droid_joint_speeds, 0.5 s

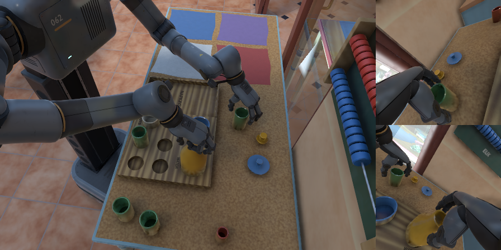R joints 93 61 -112 125 37 -50 96, 532 -61 160, -1 -1 -100, 97 24 -1, 60, tips 16 8 123, 27 85 125, 6 85 124, -13 40 66. L joints 14 25 -23 103 15 -71 23, 596 192 69, -1 0 -100, -99 14 1, 71, tips 17 -3 124, 28 -91 125, 6 -90 124, -13 -40 66. Torso joints 698. Base. Camera 719 -433 836, -29 51 -81, 87 49 0

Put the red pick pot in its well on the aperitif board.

[0.10, 0.07, 0.04, 0.07, 0.15, -0.03, -0.08, 0.37, 0.000, 0.000, 0.000, 0.000, 0.000, 0.000, 0.000, 0.000, 0.000, 0.000, 0.000, 0.000, 0.00, 0.00, 0.00, 0.00, 0.00, 0.00, 0.00, 0.40, 0.000, -0.014, 0.000, 0.000, 0.011, 0.000, 0.000, 0.019, 0.000, 0.000, 0.000, 0.000, 0.000, 0.000, 0.000, 0.000]
